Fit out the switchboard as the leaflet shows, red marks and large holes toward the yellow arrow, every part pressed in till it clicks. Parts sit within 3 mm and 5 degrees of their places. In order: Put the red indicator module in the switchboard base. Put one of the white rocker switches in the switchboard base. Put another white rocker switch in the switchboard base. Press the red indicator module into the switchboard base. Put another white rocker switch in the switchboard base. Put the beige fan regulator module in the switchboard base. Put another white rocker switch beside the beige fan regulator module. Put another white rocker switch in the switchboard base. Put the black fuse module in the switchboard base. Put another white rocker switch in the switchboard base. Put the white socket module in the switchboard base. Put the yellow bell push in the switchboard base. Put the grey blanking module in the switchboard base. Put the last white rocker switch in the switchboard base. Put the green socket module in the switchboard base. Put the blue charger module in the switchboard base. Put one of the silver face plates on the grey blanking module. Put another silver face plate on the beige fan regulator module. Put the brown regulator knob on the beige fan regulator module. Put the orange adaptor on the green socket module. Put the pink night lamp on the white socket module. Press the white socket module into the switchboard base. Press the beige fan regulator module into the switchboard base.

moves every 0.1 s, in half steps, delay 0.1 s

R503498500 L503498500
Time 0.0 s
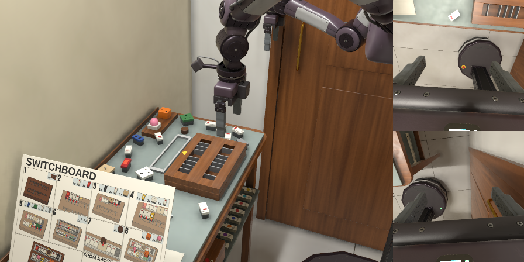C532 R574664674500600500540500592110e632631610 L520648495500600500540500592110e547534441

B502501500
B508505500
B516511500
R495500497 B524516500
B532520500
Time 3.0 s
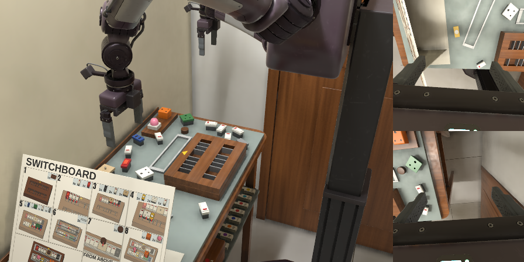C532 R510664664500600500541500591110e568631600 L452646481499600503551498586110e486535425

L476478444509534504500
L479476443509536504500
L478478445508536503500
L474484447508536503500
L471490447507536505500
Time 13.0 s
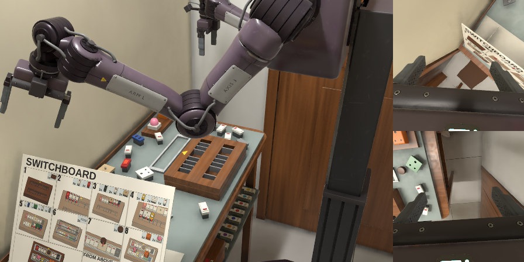C532 R510664664500600500541500591110e568631600 L402628471459591499591541512110e499627471

Le503504475
Le502502477
Le499500477
Le496498478
Le494496478
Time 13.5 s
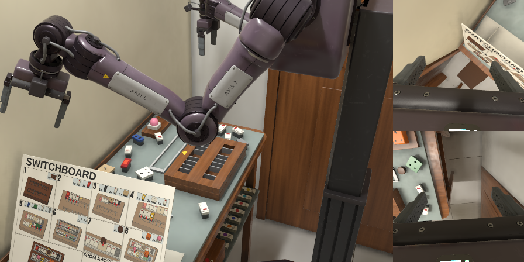C532 R510664664500600500541500591110e568631600 L402628471459591499590541512110e500628465

Le492494480
L523506516506502499500
L555518544514508498500
L575526564520510497500
L580526567520510497500
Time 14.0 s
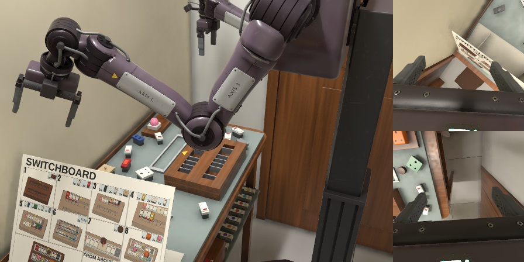C532 R510664664500600500541500591110e568631600 L412631479460591510592539511110e508633468

L580524567518510496500e562524537
L577526565518510496500
L573526562518510496500
L575528561520512497500e567510543
L575530561516512494500
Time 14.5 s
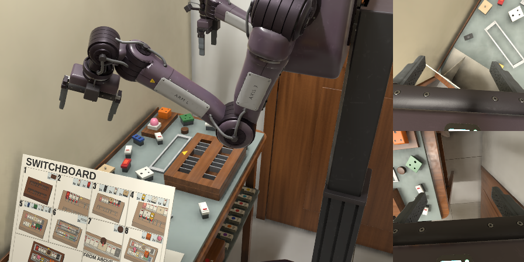C532 R510664664500600500541500591110e568631600 L433638497465589529594534508110e528638479

L576534559510512493500e561508507
L575540556500512490500e547510472
L573548550487514488500
L569554547480516486500
L569558547480516486500
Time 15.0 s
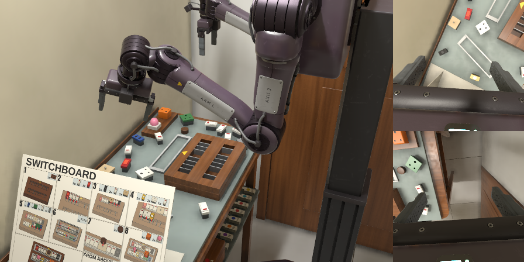C532 R510664664500600500541500591110e568631600 L453650513477593528597525495110e540640471

L571558546479516488500
L573558542478518486500
L573554542479518485500
L569552544479516485500
L566552545479516488500
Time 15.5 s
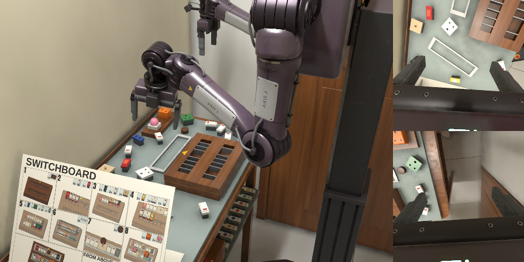C532 R510664664500600500541500591110e568631600 L472666526493599511597509476110e538641461

L566552545479516488500
L550538533485512490500
L522516514
hold
hold
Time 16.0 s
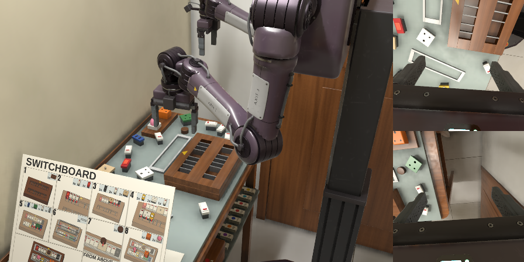C532 R510664664500600500541500591110e568631600 L482675533500600500595500468110e535640462

hold
hold
hold
L498500499
hold
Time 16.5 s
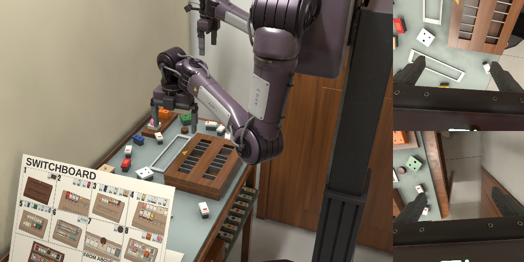C532 R510664664500600500541500591110e568631600 L482675533500600500595500468110e535640463

hold
L501498498
R501502496 L501502498e489504502
R502514497e496514502 L501514498e489514502
R501530498e496528502 L501530496e495530504
R501544498e496538499 L502544497e499540504
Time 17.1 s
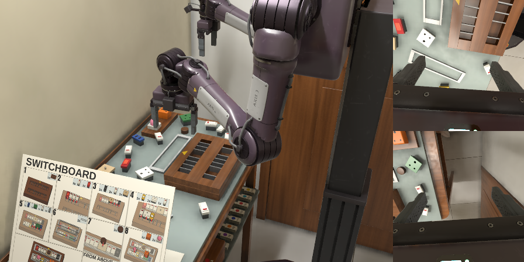C532 R510667664500600500540500591110e568634600 L482677533500600500595500468110e534644463

R500548497e496542499 L501550498e502542504
R501544496e496540499 L501548498e501542506
R502540497e497540500 L502544497e499540504
R501536498e496538502 L502538497e498540503
R501536498e496538502 L501536496e497540505
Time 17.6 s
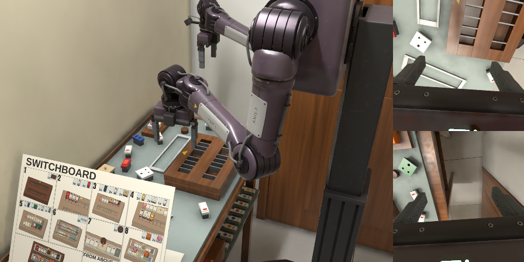C532 R510680664500600500541500591110e568646599 L482690533500600500595500468110e535655462

R501538498e496538502 L500538497e498540506
R502536497e496538502 L500538497e498540506
R501526496e497538505 L501528498e494540505
R502512497 L501512498
R501500498
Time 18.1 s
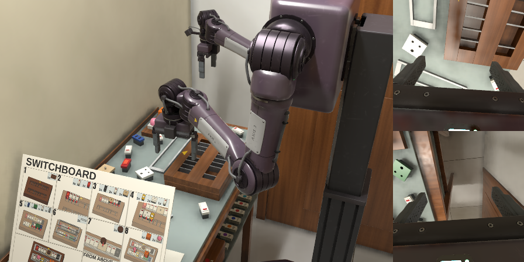C532 R510689664500600500541500591110e568656600 L482699533500600500595500468110e534665463

hold
hold
hold
L473508510500484500489
L445516525500468500479
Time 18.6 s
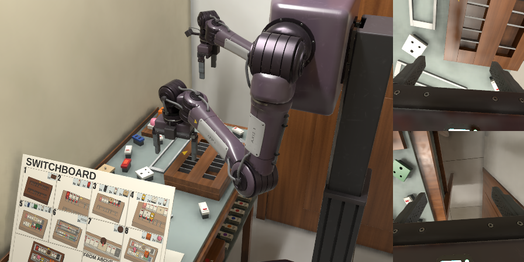C532 R510689664500600500541500591110e568655600 L481700533500600500595500469110e533665464

L436518531500464500500
L436518528500464500468
L435514525500464500500
L435512525502464501468
L439514523502464501500
